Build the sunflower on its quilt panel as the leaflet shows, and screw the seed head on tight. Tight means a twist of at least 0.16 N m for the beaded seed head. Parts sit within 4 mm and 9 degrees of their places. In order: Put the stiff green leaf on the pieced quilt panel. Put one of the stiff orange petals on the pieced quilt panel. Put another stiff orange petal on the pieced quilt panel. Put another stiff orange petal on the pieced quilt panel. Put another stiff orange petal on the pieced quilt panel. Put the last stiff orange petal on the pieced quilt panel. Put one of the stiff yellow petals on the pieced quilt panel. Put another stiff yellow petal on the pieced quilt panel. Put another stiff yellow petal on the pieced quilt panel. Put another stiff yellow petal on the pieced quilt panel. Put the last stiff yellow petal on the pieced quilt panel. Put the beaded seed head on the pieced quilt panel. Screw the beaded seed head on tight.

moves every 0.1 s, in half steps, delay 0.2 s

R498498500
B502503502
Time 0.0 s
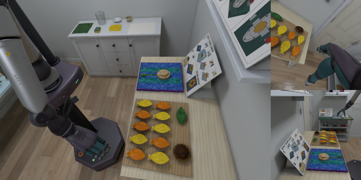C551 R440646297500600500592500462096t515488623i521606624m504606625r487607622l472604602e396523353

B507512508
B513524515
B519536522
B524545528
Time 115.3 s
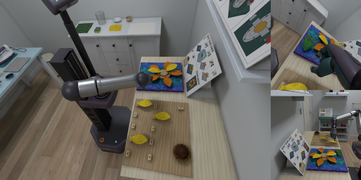C551 R492691404500600504521496598012t515528624i515567626m506543573r490540566l479539559e409624354

R455562441
R475568468
R489554485500500500500
R495536496
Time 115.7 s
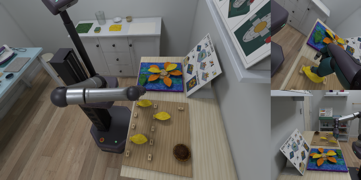C551 R481699389501600504521496598012t515528624i515567626m507544574r490540566l479539559e393630350

R499518498
hold
hold
hold
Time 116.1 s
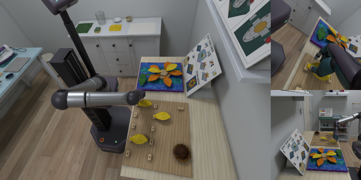C551 R481705388501600504521496598012t515528624i515567626m507544574r490540566l479539559e393633348

R495510496500498500500
R493522492500496500500
R493532492500494500500
R495534496
R497526499
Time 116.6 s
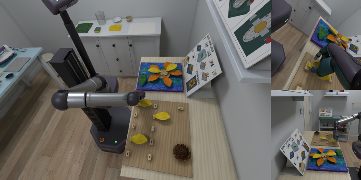C551 R480707388501600504520496598012t515528624i515567626m507544574r490540566l479539559e393634348

R498520501
hold
hold
hold
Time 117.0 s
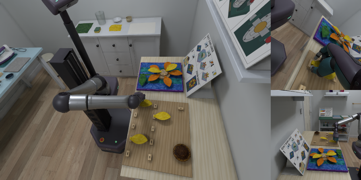C551 R480711387501600504518496598012t515528624i515567626m507544574r490540566l479539559e394636346

hold
R498498501
R498498501500502500500t499505500i500494500
hold
R498498501t500505500i501493500
Rt500505500i501493500
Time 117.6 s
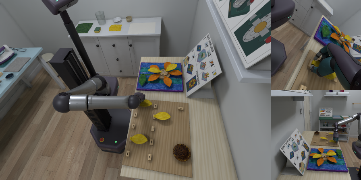C551 R480712387501600504519496598008t515531624i515564626m507544574r490540566l479539559e394636346

R498498501t500502499i500496499
R498494501t501508498i501492497m500500499r500500499l500500499
R498486501t502513496i502487495m500500497r500500497l501500497
R498464501t502515495i503486495
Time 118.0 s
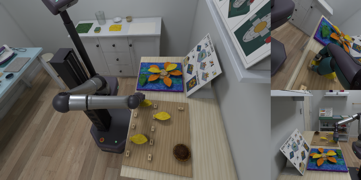C551 R479712387501600504519496598005t515532625i515560626m507544574r490540566l479539559e394636346

R498440501t502516495i503485495m500500497r500500497l501501497
R505414509m500500497r500500497
R516400521500504500500m500500497r500500497l500500498
R540404546500512500500m500500497r500500497l500500498
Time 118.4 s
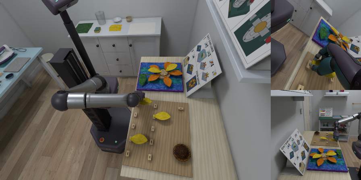C551 R479705387501600504519496598003t515534624i517559626m507544571r490540562l479540555e393635347

R566420571499520498500
R590448598498526497500m500500497r500501497l500501498
R605470615500530496500
R613486622500532496500m500500497l500501498
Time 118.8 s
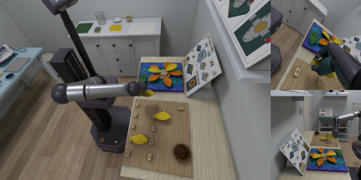C551 R487690395502600503526496596003t515533624i517559626m507544567r490540559l479540553e395627353

R617494625500534496500r499501498
R617498625499534494500
R615502626499534494500m500501499r499501499
R616504627498534492500
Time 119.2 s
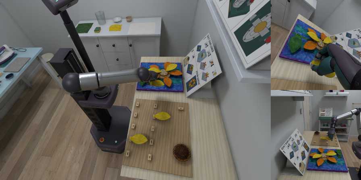C551 R506688415503600502543497590003t515533624i517559626m507544564r490542557l479541551e411618360

R616504627498534492500
R611502623496532493500
R599504614496530493500
R573516587499522494500
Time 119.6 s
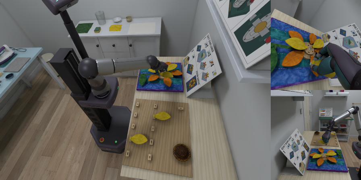C551 R526689436506600500560497580003t515533624i517559626m507545563r490542556l478541551e431610374

R546532557500516496500t503515495r500501499
R522550527
R508556509
R499546503
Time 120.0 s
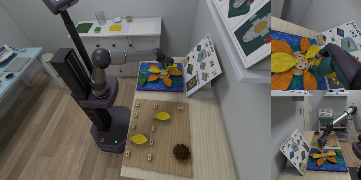C551 R538692450507600498569496572003t515534624i517559626m507545563r490542556l478541551e444608389

R497532499
R497516499499500498500
hold
hold
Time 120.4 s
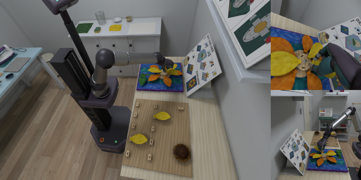C551 R538699451508600498570496571003t516534624i517559626m507545563r490543556l478541551e448610390

hold
hold
hold
R498498497
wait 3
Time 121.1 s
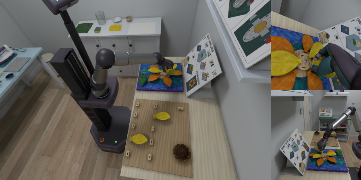C551 R538700450508600497570496571003t516534624i517559626m507545563r490543556l478541551e449610390

hold
R499502498502506499500
R499506498503510498500
R499510498
R497510499502506499500t504515495i501485494
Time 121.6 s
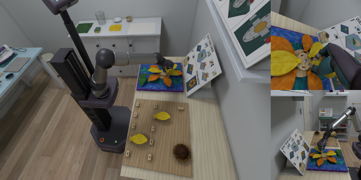C551 R539700450509600498571496570003t516534624i517559626m507545563r490543556l478541551e449610390

R497512499
R497512499
R499514498
R497516499t500515495
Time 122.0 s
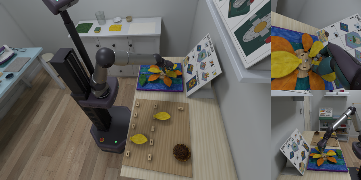C551 R539702450509600498573494568003t518533624i516559626m507545563r490543556l478541551e448609391

R497520499
R497498499500500500500
hold
Rt503512496
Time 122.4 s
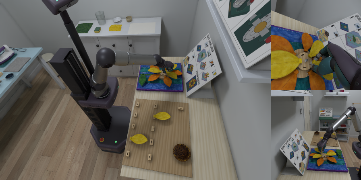C551 R539703450510600498573494568003t516535624i515560626m507545563r490543556l478541551e449610391

R497498499
hold
R497496499t500513496
R497492499
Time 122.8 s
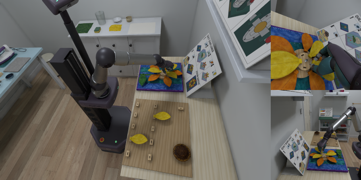C551 R539702450509600498573494568003t517534624i516560626m507545563r490543556l478541551e449610391

R497492499500496496500
R495492498497490490500
R493496499496484484500
R491500500495480482500
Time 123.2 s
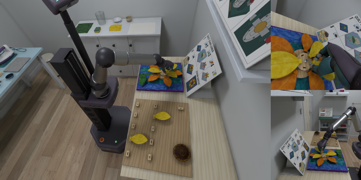C551 R539701450511599498573493568003t517534624i516559626m507545563r490543556l478541551e448609391

R493502499496482484500
R495504498496488489500
R496506500
R497510499
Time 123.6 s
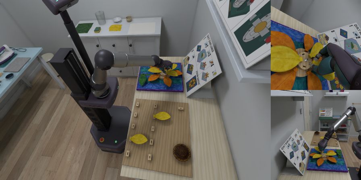C551 R538702450520598497564489576003t516534624i516559626m507545563r490543556l478541551e447610388

R499512498
R499514498
R497514499t500514496i503484495
R497514499
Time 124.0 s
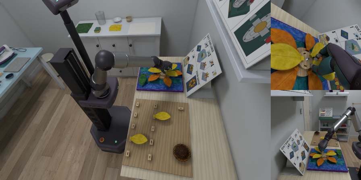C551 R538703450521598496563489577003t516534624i516559626m507545563r490543556l478541551e448611387

R497514499
hold
R499498498
hold
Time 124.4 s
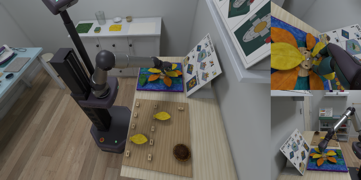C551 R538704450522598496563489577003t516534624i516560626m507545563r490543556l478541551e449611388

hold
hold
R497500499
Rt500509497i501489496
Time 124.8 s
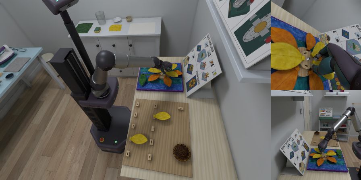C551 R538704450521598496563489577003t516534624i516560626m507545563r490543556l478541551e449611388

Rt500502499i500497499
Rt500498500i500502500
Rt500496500i500503500
Rt500495500i500504500
hold
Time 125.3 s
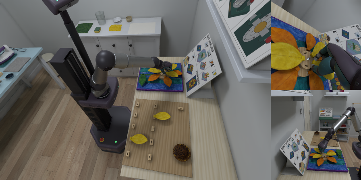C551 R538704450521598496563489577005t516533624i516561626m507545563r490543556l478541551e449611388

hold
Rt501496501
hold
R497496499t501496501
R497494499t500503501i500492500m499499511r500497510l501498509
Ri500492499
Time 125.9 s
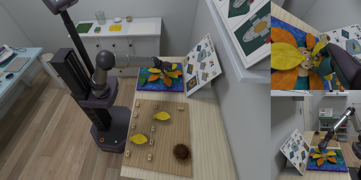C551 R538704450521598496563489577010t516530624i516565626m507545563r490543556l478541551e449611388

Rt499506500i500491499r500499508
Rt499506499i500497499l500500502
Rt500506498i501493498
Rt501511497i502487496m501500497r500500498l500500498
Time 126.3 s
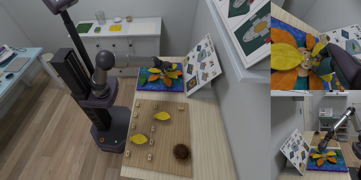C551 R538704450521598496563489577005t516531625i516560626m506544574r490540565l479539559e448611388

Rt501515495i503482494r500500497
Rm500500497r500500497l501500497
Rm500500497r500500497
R499502498500504500500m500500497r500500497l501501497
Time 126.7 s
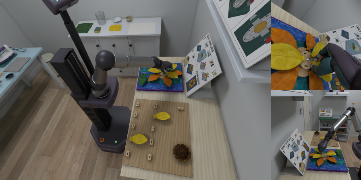C551 R538704450521598496563489577004t515533625i516558626m507544572r490540564l479539558e448611388

R499504498499504503500m500500497r500500497
R499504498499504503500
Ri503484494m500500497r500501497l500500498
hold
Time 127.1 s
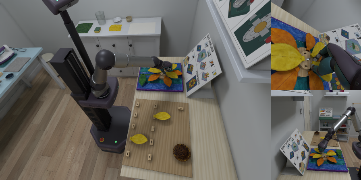C551 R538704451521598496564489576003t515533625i516558626m506544568r490540560l479540555e448610389

hold
Rt501510497i502489496m500500499l500500499
Rt500502499i500497499m500500501r500500501l500500501
Rt500498500i499501500
Rt500496500i499503500
Rt500495500i499507499m500500501r500500501
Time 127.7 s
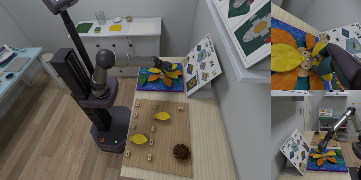C551 R538704450520598496565490575004t516533624i516559626m506544565r490541558l479540553e449610389

Rt500494500m500499503r500499503l501499502
Ri500503499m500498504r500498503l501498503
Rt500494501m500499504r500498503
R497498499t500496501i500499500m500499503r500500502l500500502
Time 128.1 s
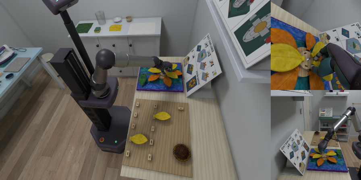C551 R538704450520598496565490575010t515529624i515566625m507544568r490540561l479539555e449610389

R498492501t500502500m500500502r500500502l500500502
R498480501t500504500m500500502
R500458500t500504500r500500502
R499438494i500499500m500501502l500501501
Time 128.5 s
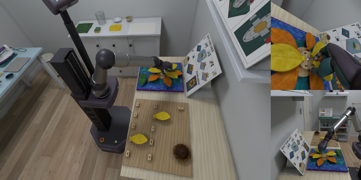C551 R538704450520598496565490575013t515526625i515565625m507542572r490539564l479538558e449610389

R494426481500496500500r500501501
R484432456501492502500t500499500i500501500r500501501
R473450416503486505500
R460470380504480507500
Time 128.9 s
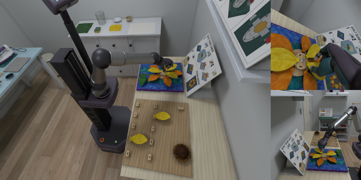C551 R538695449520598496564490576010t515529625i515565625m507543574r490540565l479539559e444608388

R448486352503476510500
R441492340503474510500
R441496336503472510500
R442500337503472510500
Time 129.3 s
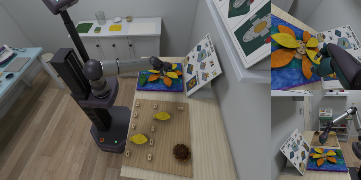C551 R532690430517599499556491582012t515528625i515566625m507543574r490540566l479539559e435613373

R443502335501472511500
R440502334501472511500
R439502332501470511500
R438506335500470512500
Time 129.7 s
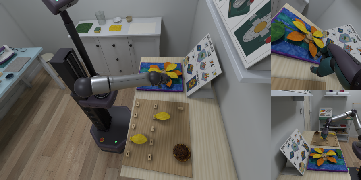C551 R522689402512599503543493590012t515528625i515566625m507543574r490540566l479539559e424623356

R439512339500472512500
R443522351500474512500
R453540377499478510500e498552464
R466558409498484508500
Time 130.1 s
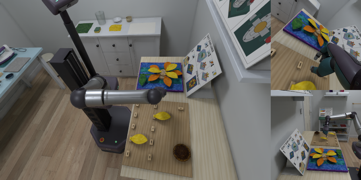C551 R512690375506600505528494596012t515528625i515566625m507543574r490540566l479539559e418632347

R481568446
R492564474
R498546492
R500528500
